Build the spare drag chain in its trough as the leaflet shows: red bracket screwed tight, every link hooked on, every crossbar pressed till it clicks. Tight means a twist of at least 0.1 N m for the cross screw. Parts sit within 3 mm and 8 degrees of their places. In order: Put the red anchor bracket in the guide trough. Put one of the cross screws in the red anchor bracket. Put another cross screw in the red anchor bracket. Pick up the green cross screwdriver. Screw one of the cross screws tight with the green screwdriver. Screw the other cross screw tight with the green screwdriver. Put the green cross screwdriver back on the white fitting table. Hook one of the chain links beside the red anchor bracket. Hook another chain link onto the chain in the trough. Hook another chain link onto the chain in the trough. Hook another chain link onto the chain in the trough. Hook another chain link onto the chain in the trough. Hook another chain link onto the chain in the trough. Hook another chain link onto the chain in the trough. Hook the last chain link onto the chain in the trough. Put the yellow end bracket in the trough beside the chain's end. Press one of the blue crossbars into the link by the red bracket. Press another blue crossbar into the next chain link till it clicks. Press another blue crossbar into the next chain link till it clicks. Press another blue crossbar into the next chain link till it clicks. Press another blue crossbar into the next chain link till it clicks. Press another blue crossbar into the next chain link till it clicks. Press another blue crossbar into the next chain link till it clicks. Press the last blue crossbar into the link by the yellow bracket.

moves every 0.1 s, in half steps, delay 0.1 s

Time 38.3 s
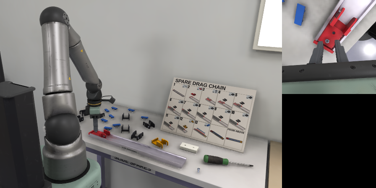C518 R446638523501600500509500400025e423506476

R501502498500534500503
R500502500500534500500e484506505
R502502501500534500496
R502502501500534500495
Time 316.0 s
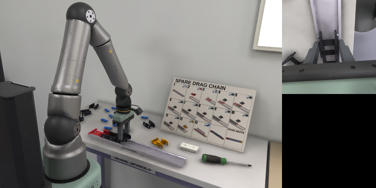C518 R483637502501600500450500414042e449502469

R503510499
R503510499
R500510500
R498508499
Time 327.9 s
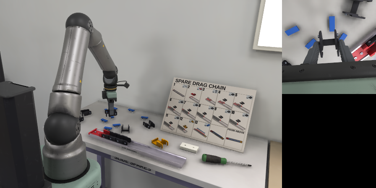C518 R464627548500600501520501402042e443509483

R528502442500534500500
R531498442500536500500
R532496443498536499500
R532498443498534499500
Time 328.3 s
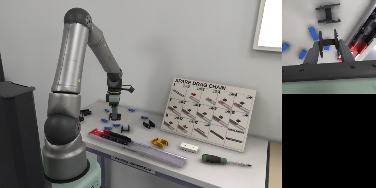C518 R471627535500600500493501400042e444505477

R535500437500534500500
R539500428500536500500
R541502422498534499500
R543504419498534499500
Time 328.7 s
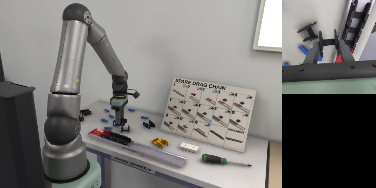C518 R479627520501600500467500406042e445502469

R546506418500530500500
R546510418500524500500
R541518427500514500500
R534522436
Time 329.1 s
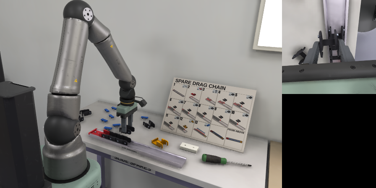C518 R490630501500600501450501414042e449500463

R522518462
R510512487498500499500
R502510497
R501506498
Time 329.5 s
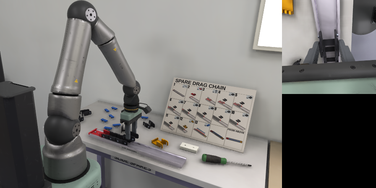C518 R492633497501600500450500414042e451501464

R501504498
hold
R499502502
hold
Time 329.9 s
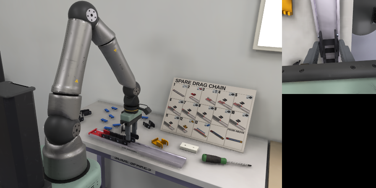C518 R492634497501600500450500414042e452501465

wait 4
R502500501
R502502501
R502502501
R502502501
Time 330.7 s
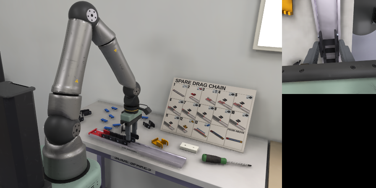C518 R492634497501600500450500414042e452501465

R500504500
R500508500
R500510500
R500510500
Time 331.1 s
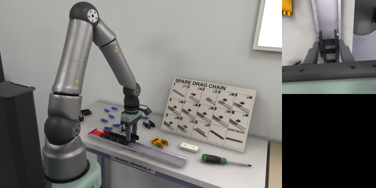C518 R492635497501600500450500414042e453502467

R499510497
R501510498
R500510500
R500510500
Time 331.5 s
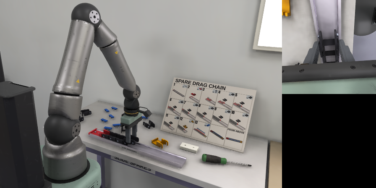C518 R492638497501600500450500414042e454503468

R500510500
R500508500
R500508500
R500506500
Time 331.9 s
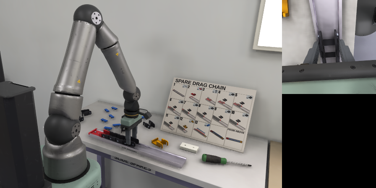C518 R492640497501600500450500414042e455504470

R502504501
R499502502
R499504502
R497504501
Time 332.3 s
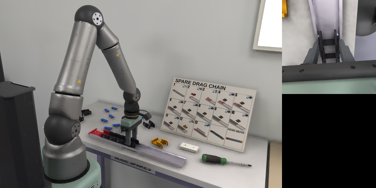C518 R492641497501600500450500414042e456504471

R498504499
R500504500
R500506500
R500500500
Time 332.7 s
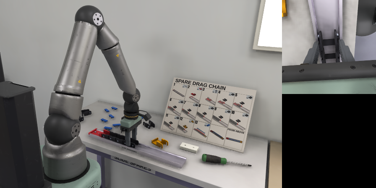C518 R492641497501600500450500414042e456504471

hold
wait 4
R500500500500500500514
R499500502500500500512
hold
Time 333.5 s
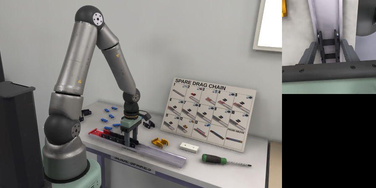C518 R492641497501600500450500414054e456504471

R500500500
hold
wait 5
R499490502
R497478505
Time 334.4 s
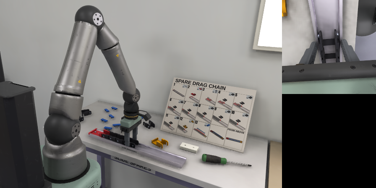C518 R492640498501600500450500414054e455504470

R487464518
R476456535
R460456551500496500500
R447464562500490500500
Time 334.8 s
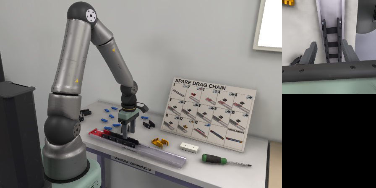C518 R487631505501600500451500413054e448501466

R443476569500482500500
R443484569500478500500
R444488572500474500500
R442490575500470500504
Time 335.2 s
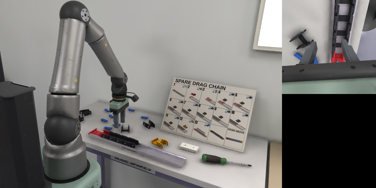C518 R474627520501600500465500406054e443501468

R442494575499466502500
R443494573501466503500
R442494571502466501500
R441494568502464501500
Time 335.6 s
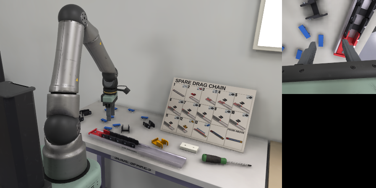C518 R459625538501600500494500400058e439504475

R444498567500464500500
R447500566500466500500
R443500569502466501500
R442502571502466501500
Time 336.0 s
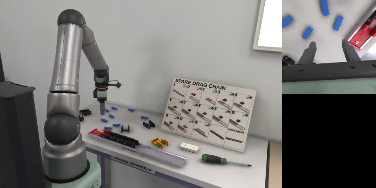C518 R447625553500600500521500402058e436509483

R443502573500466500500
R441500577500466500500
R439500576500468500500
R441502572502472501500
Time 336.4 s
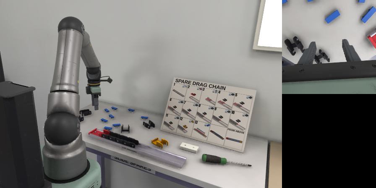C518 R435625568501600500542500409058e433516493

R441504572502476501500
R442506571500480500500
R446512564500488500500
R454516552
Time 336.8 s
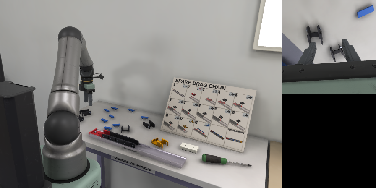C518 R423627583500600500555500417058e428527503

R471514532
R489512515
R497508505
R497506505
